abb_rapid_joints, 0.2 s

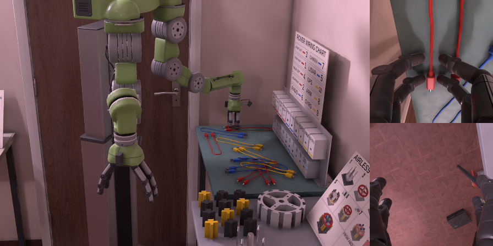R joints 63 5 74 40 105 165 38, 296 -617 265, 0 0 -100, 100 7 0, 126, tips 18 -74 147, 18 74 147, -18 74 147, -18 -74 147. L joints 63 -5 51 41 34 -107 83, 278 584 15, -1 0 -100, 36 -93 0, 18, tips 18 17 146, 18 -17 146, -18 -17 147, -18 17 147. Torso joints 824. Base. Camera 847 -1629 918, -33 87 -37, 93 36 1
T_ROB_R: MoveAbsJ [62.8,4.7,73.7,39.8,104.7,165.0,37.9], vmax, fine, tool0;
T_ROB_R: g_MoveTo 126.1;
T_ROB_R: Set_thumb [18.4,-73.8,146.7];
T_ROB_R: Set_index [18.4,73.7,146.7];
T_ROB_R: Set_middle [-18.4,73.7,146.7];
T_ROB_R: Set_ring [-18.4,-73.7,146.7];
T_ROB_L: MoveAbsJ [62.7,-4.9,51.4,41.4,33.6,-106.9,82.6], vmax, fine, tool0;
T_ROB_L: g_MoveTo 18.4;
T_ROB_L: Set_thumb [18.4,17.2,146.4];
T_ROB_L: Set_index [18.4,-17.2,146.3];
T_ROB_L: Set_middle [-18.4,-16.5,146.6];
T_ROB_L: Set_ring [-18.4,16.7,146.6];
Set_torso [824.4];
Set_base [0.0,0.0,0.0];

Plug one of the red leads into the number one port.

T_ROB_R: MoveAbsJ [62.8,4.7,73.8,39.7,104.7,165.0,37.9], vmax, fine, tool0;
T_ROB_L: MoveAbsJ [62.7,-4.8,51.2,41.2,33.5,-106.9,82.6], vmax, fine, tool0;
T_ROB_L: g_MoveTo 11.4;
T_ROB_L: Set_thumb [18.4,13.2,146.4];
T_ROB_L: Set_index [18.4,-13.2,146.3];
T_ROB_L: Set_middle [-18.4,-11.5,146.6];
T_ROB_L: Set_ring [-18.4,11.7,146.6];
Set_base [0.1,0.1,0.0];
